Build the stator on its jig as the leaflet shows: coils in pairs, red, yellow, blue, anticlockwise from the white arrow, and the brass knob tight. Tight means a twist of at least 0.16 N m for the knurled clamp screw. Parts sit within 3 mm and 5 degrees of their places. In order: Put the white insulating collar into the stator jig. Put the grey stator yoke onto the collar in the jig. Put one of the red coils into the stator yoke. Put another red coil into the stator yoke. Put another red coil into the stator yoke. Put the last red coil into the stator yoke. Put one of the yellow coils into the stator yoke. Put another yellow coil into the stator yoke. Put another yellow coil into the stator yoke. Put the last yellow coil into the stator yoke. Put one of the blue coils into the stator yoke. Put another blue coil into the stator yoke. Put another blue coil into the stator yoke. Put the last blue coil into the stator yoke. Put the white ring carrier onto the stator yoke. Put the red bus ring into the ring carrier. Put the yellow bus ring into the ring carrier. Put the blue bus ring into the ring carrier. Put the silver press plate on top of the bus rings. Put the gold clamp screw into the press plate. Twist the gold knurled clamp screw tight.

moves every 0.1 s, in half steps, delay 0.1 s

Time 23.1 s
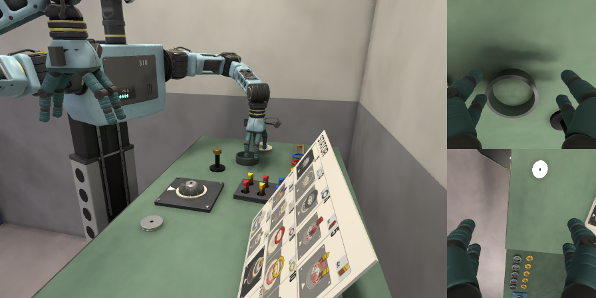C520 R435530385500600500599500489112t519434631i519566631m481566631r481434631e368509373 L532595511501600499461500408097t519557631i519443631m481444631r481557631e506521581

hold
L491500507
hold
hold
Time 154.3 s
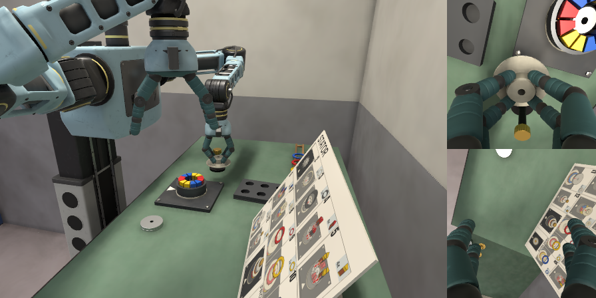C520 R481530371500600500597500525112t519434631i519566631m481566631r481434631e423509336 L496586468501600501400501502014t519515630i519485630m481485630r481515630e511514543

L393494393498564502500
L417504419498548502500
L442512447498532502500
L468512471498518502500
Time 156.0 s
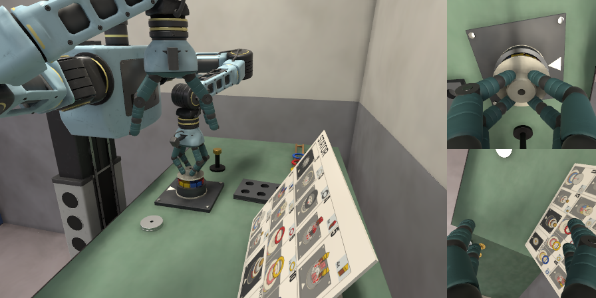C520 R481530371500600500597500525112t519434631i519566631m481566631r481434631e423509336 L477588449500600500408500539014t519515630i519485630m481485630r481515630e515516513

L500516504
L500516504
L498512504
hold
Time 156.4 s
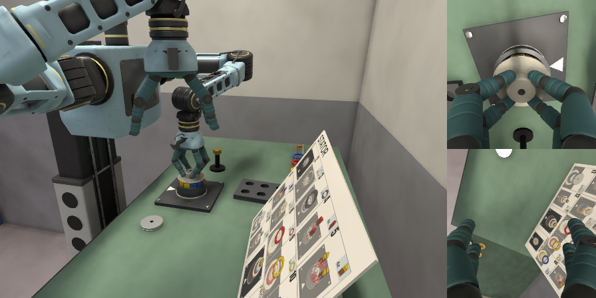C520 R481530371500600500597500525112t519434631i519566631m481566631r481434631e423509336 L477590450500600500408500539014t519515630i519485630m481485630r481515630e516517513

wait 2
Lt500494498i501512495m501512495r501487494
L498498502t500498500i500504499m500504499r500495499
Lt500501500i500499500m500499500r500501500
Lt500503500i500497500m500497500r500503500
Lt500505500i500495500m500495500r500505500
hold
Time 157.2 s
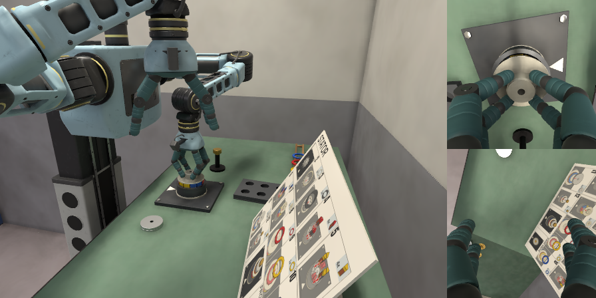C520 R481530371500600500597500525112t519434631i519566631m481566631r481434631e423509336 L477590450500600500408500539019t519517630i519483630m481482630r481517630e516517513

hold
Lt500502500i500497500m500498500r500503500
L500498502t500502500m500498500r500503500
L500486502t500502501i500497501m500498501
L502472504t500507501i500493501m500493501r500507501
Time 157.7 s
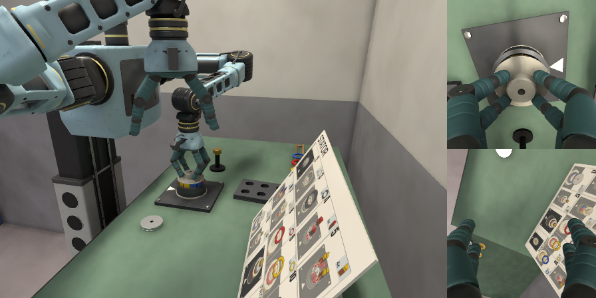C520 R481530371500600500597500525112t519434631i519566631m481566631r481434631e423509336 L477590450500600500408500539028t519522630i519478630m481478630r481522631e516517513

L517460513t500513501i500487501m500487501r500512501
L540456527500498500500r500511500e500470552
L576466547500496500500e497474586
L609482565e490484614
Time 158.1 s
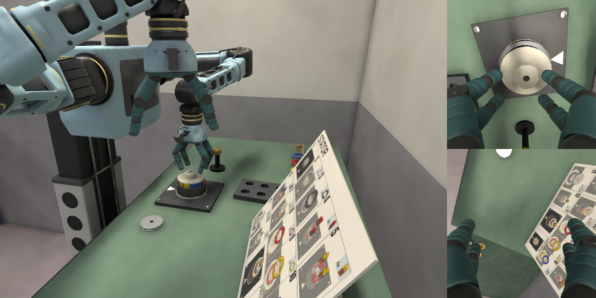C520 R481530371500600500597500525112t519434631i519566631m481566631r481434631e423509336 L480585451500600500408500539048t519533631i519469631m481469631r481531631e516514517

L630500579500494500500e482496621
L639512586500494500500r500501500e476502622
L645516589500494500500
L645520589500494498500
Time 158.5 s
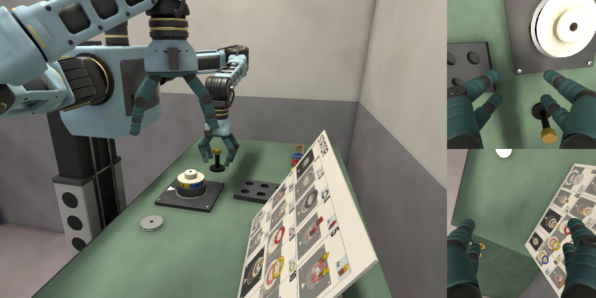C520 R481530371500600500597500525112t519434631i519566631m481566631r481434631e423509336 L498584461499600499407500536054t519535631i519465631m481465631r481535631e514513535

L647522589502494498500
L647522589502492498500
L649520589
L649520591500494498500
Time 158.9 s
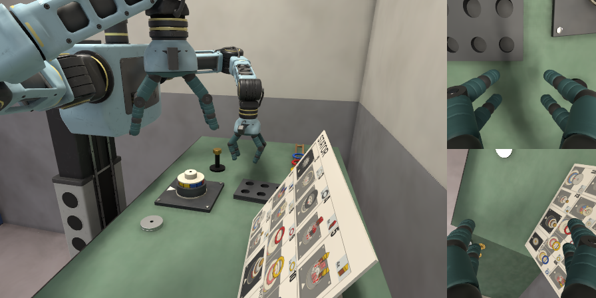C520 R481530371500600500597500525112t519434631i519566631m481566631r481434631e422508336 L524587476499600500406499533054t519535631i519465631m481465631r481535631e509514549

L649520591500494498500
L647520591500492496500
L647520589502492496500e509512487
L645522587e516510471
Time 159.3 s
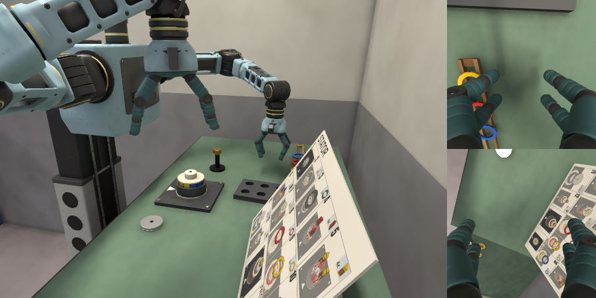C520 R481530371500600500597500525112t519434631i519566631m481566631r481434631e422508336 L548590490499600499404499529054t519535631i519465631m481465631r481535631e507517553

L638524580502494496500
L622526571500494496500
L592528554
L559528537
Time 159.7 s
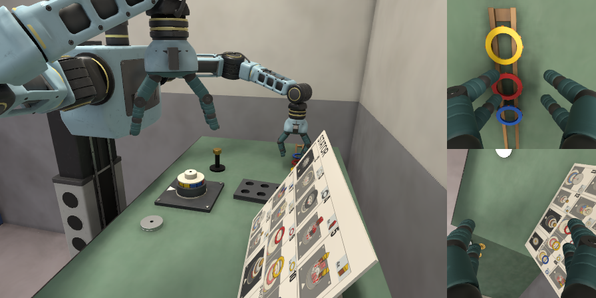C520 R481530371500600500597500525112t519434631i519566631m481566631r481434631e423509336 L569594502499600500403499526054t519535631i519465631m481465631r481535631e509519548

L530522521
L513512509
hold
hold
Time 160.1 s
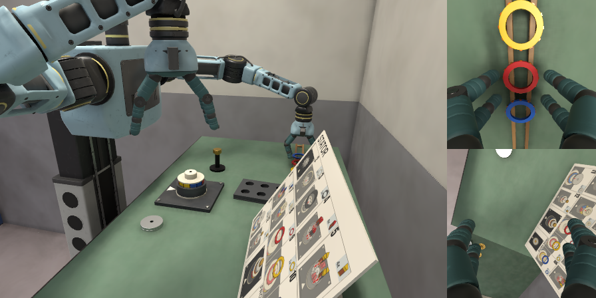C520 R481530371500600500597500525112t519434631i519566631m481566631r481434631e423509336 L575598506500600500403500525054t519535631i519465631m481465631r481535631e511522544

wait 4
L498498500
hold
hold
L496510500
L496524500
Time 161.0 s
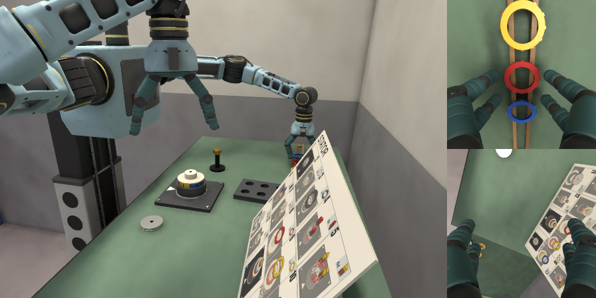C520 R481530371500600500597500525112t519434631i519566631m481566631r481434631e423509336 L575598506500600500403500525054t519535631i519465631m481465631r481535631e511522543

L496536500
L496538500t500494500i500505500m500505500r500495500
L496530500t500490500
L498518498500500500500t500495500i500505500m500505500r500495500
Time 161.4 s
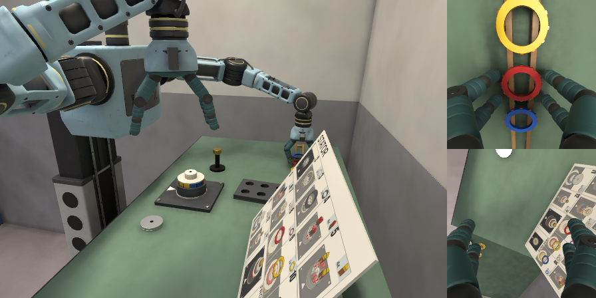C520 R481530371500600500597500525112t519434631i519566631m481566631r481434631e423509336 L575603506500600500403500525050t519533631i519467631m481467631r481533631e511524542

Lt500495500i500505500m500505500r500495500
Lt499500500i500505500m500501500r500495500
L498500502t500498499i500503499m500503499r500498499
Lt500494498i500507498m500508498r500493498
Lt500491498i500512497m500514497r500488498
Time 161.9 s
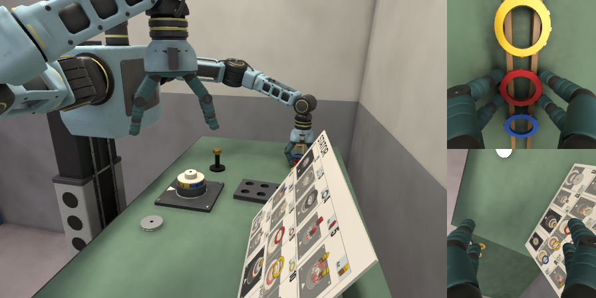C520 R481530371500600500597500525112t519434631i519566631m481566631r481434631e423509336 L575605505500600500403500525041t519528631i519470631m481469631r481530631e511526541

Lt500491498i500514497m500515497r500487497
L498498502i500513497m500514497
L496486500
L490472497500504500500
L467454483500514500500
L440442469500526500500
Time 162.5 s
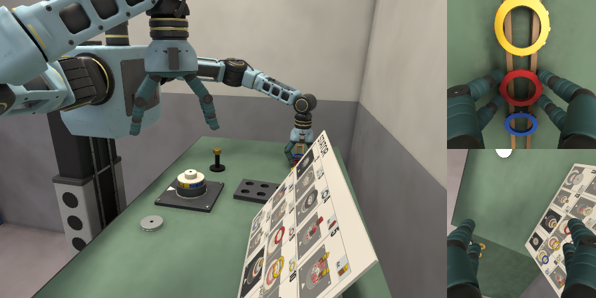C520 R481530371500600500597500525112t519434631i519566631m481566631r481434631e423509336 L575603505500600500403500526039t519527631i519471631m481470631r481529631e511525542

L408440450500540500500e484460543
L383442436500552500500e482462543
L366448424500560502500e483466533
L356452422500564502500e488472521
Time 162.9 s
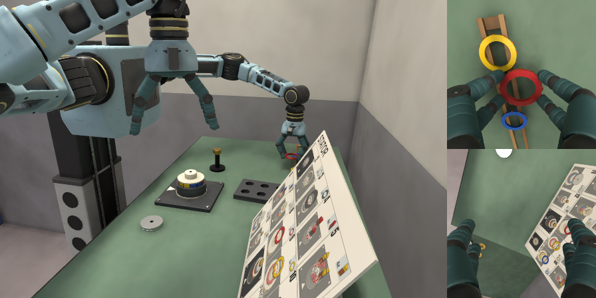C520 R481530371500600500597500525112t519434631i519566631m481566631r481434631e422509336 L563594499501600500410501543039t519527631i519471631m481470631r481529631e508519549

L352456419500566502500
L352458419500568502500
L350462417500568504500
L350468419500568504500
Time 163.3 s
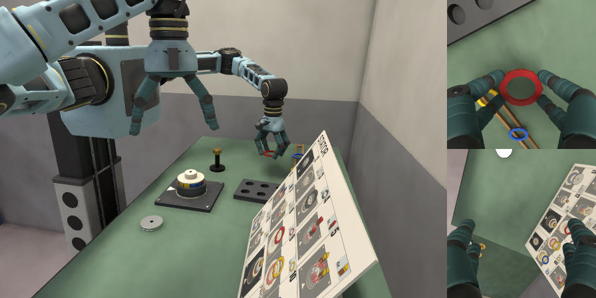C520 R481530371500600500597500525112t519434631i519566631m481566631r481434631e423509336 L541587486502600500430501571039t519527631i519471631m481470631r481529631e507515553

L350478417500568504500e522486454
L348486417500568502500e527488440
L348492417500570502500e531486420
L346496417500570502500e532494404
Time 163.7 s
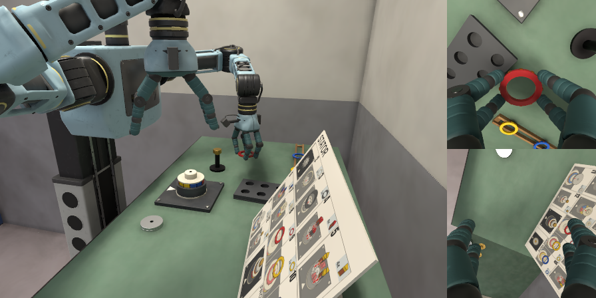C520 R481530371500600500597500525112t519434631i519566631m481566631r481434631e423509336 L518583472501600500460500592039t519527631i519471631m481470631r481529631e509513547

L346498417500570502500
L350500419500568502500
L362506426500562502500
L379510436500554502500
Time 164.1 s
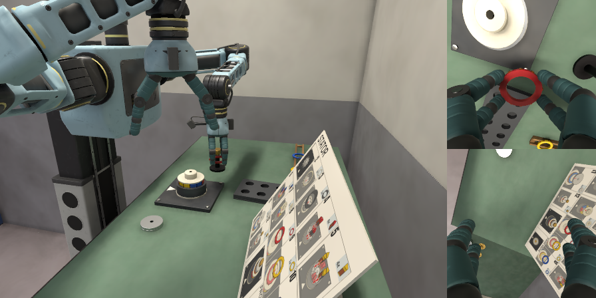C520 R481530371500600500597500525112t519434631i519566631m481566631r481434631e423509336 L495583459501600501496500600039t519527631i519471631m481470631r481529631e514512531

L410516454498540502500
L438520471498528502500
L465518485
hold
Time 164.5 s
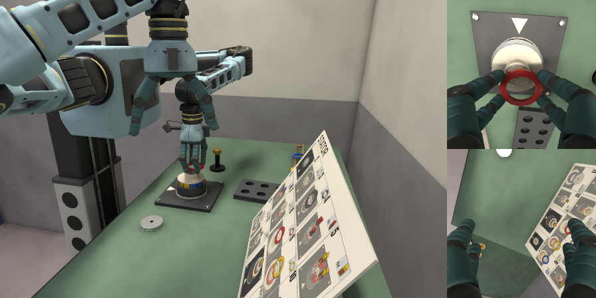C520 R481530371500600500597500525112t519434631i519566631m481566631r481434631e423509336 L479585450501600501521499598039t519527631i519471631m481470631r481529631e516514515

hold
hold
hold
L498502504500500502500
L497506506
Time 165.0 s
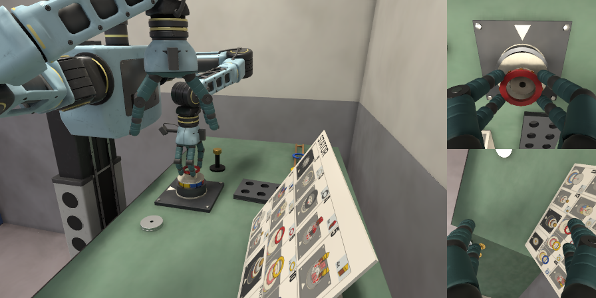C520 R481530371500600500597500525112t519434631i519566631m481566631r481434631e423509336 L477586449500600500524500597039t519527631i519471631m481470631r481529631e515515513

L497510506
L497516506
L498518504
L498520502
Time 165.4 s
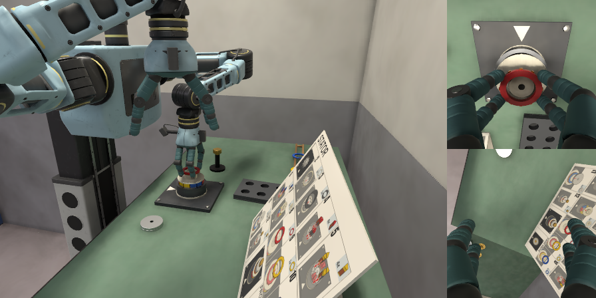C520 R481530371500600500597500525112t519434631i519566631m481566631r481434631e423509336 L477588450499600500524500597039t519527631i519471631m481470631r481529631e516516514

L500514502
hold
hold
hold
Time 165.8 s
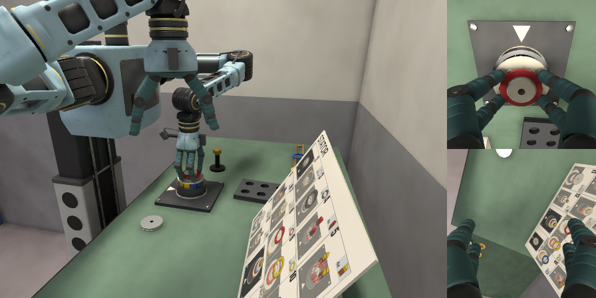C520 R481530371500600500597500525112t519434631i519566631m481566631r481434631e423509336 L477590450499600500524500597039t519527631i519471631m481470631r481529631e516517513

hold
L498500502
hold
hold
L498500504
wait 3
Lt500494499i500510498m500510498r500490498
L500498502t500498500i500503500m500503500r500497500
Lt500501500i500499500m500499500r500501500
Lt500503500i500497500m500497500r500503500
Lt500504500i500496500m500496500r500504500
hold
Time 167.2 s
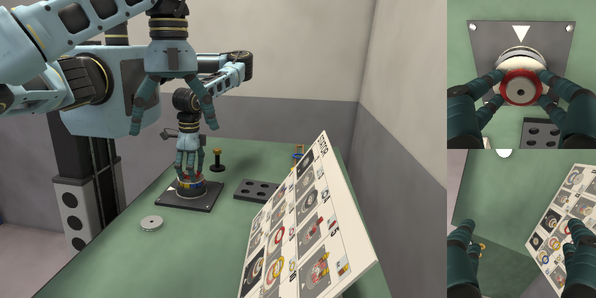C520 R481530371500600500597500525112t519434631i519566631m481566631r481434631e423509336 L477590450499600500524500597042t519528631i519470631m481469631r481530631e516517513

Lt500503500m500498500
hold
L498496502t499502500
L498484502r500501500e500484500
L502470504t500502500i500498500m500499500r500502500
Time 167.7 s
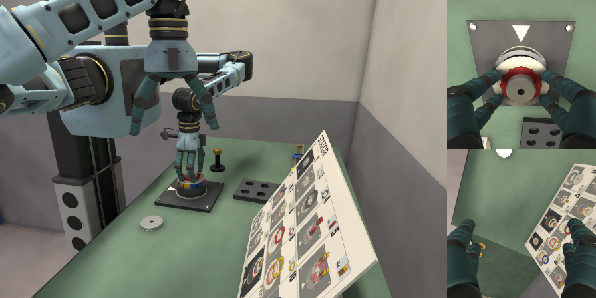C520 R481530371500600500597500525112t519434631i519566631m481566631r481434631e423509336 L477590450499600500524500597050t519533631i519467631m481466631r481533631e516517514

L517458511500490500500t500502500
L542454520500480500500
L579468535500462500500
L614486550500446500500
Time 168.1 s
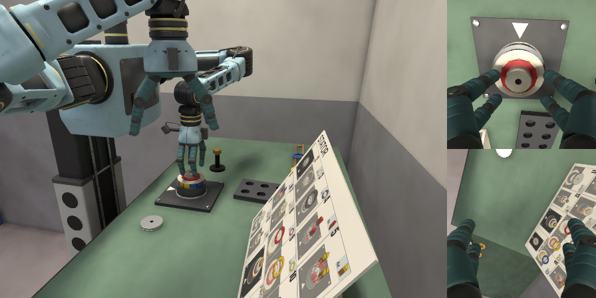C520 R481530371500600500597500525112t519434631i519566631m481566631r481434631e422509336 L479585451499600500520500598053t519535631i519465631m481465631r481535631e516513517

L639504562500432498500
L653514567500426498500
L659520570502422498500
L663522570502420498500e480508573
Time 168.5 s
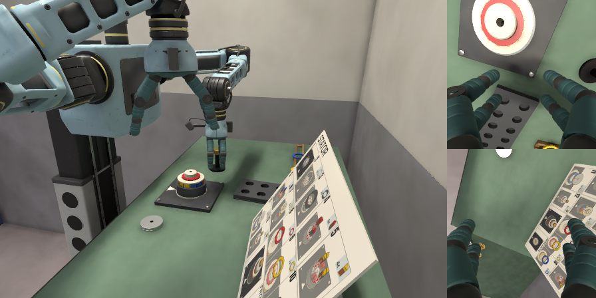C520 R481530371500600500597500525112t519434631i519566631m481566631r481434631e422509336 L499584459499600500488500599054t519535631i519465631m481465631r481535631e514513533

L662524572502420498500e483508553
L664524572500420498500e487508537
L664524572500420498500
L664524572500420498500
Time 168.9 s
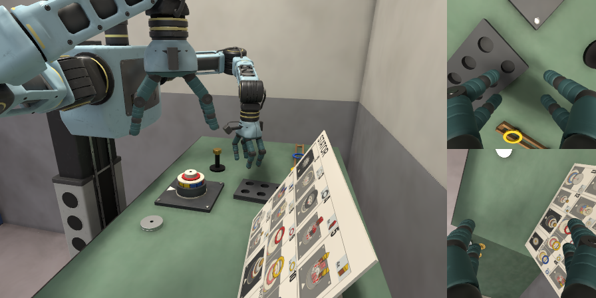C520 R481529371500600500597500525112t519434631i519566631m481566631r481434631e423509336 L525588469499600500447499585054t519535631i519465631m481465631r481535631e511515543

L664524572500420498500
L661524570502422496500
L647526565502428496500
L628528557502438496500
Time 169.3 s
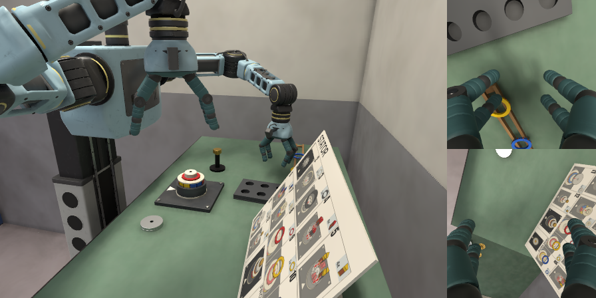C520 R481530371500600500597500525112t519434631i519566631m481566631r481434631e423509336 L551591480498600500416499555054t519535631i519465631m481465631r481535631e511518543

L595530542500454496500
L560530527500470496500
L533522515500484496500
hold
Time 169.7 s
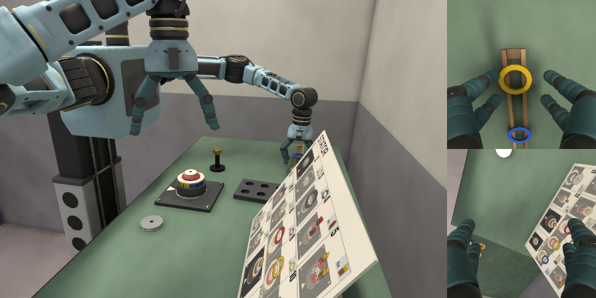C520 R481530371500600500597500525112t519434631i519566631m481566631r481434631e423509336 L568596488498600500404498529054t519535631i519465631m481465631r481535631e513522537

hold
L500502502500498498500
hold
hold
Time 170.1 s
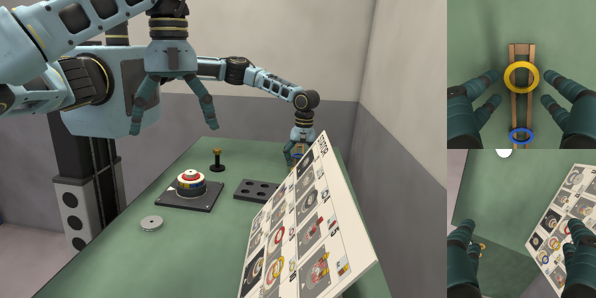C520 R481530371500600500597500525112t519434631i519566631m481566631r481434631e423509336 L571598488500600500403500526054t519535631i519465631m481465631r481535631e513523536

L496512500e505500488
L496526500
L496536500
L498540500t500494500i500505500m500505500r500495500
